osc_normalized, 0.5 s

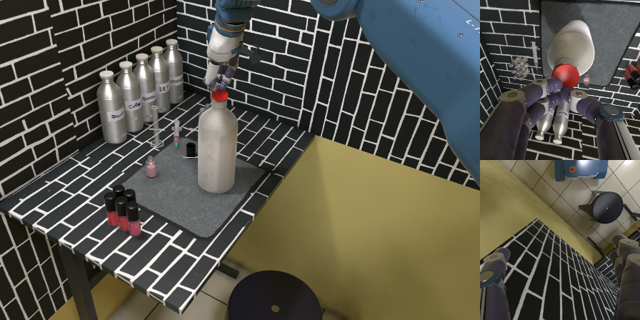R 548 -226 444, 0 0 -100, 0 100 0, 126, tips 0 -75 146, 12 74 147, -12 74 147. L 760 357 282, 29 6 -96, -70 70 -16, 0, tips 0 9 145, 12 -5 145, -12 -4 147. Camera -39 563 703, 75 -26 -61, -28 -96 7

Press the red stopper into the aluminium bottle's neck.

[0.000, 0.000, 0.000, 0.000, 0.000, 0.000, -1.00, 0.000, 0.000, 0.000, 0.000, 0.000, 0.000, 0.000, 0.000, 0.000, -0.022, -0.004, 0.039, -0.002, -0.004, -0.002, 1.00, 0.000, 0.000, 0.000, 0.000, -0.011, 0.008, 0.000, 0.000, 0.000]
